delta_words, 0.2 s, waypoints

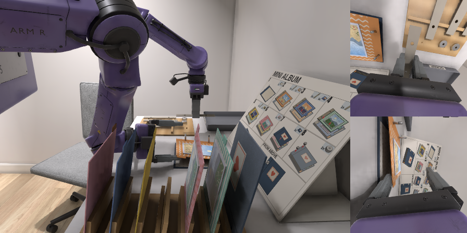R 5 274 631, 94 13 30, 5 -96 27, 90. L 80 262 869, 0 100 0, 2 0 100, 23. Base. Camera 348, 0 30 95, 100 0 0

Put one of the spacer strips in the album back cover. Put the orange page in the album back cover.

R left 9 up 1 near 1 tipaway 0 close 1 L away 1 ccw 1 close 23 B500500500
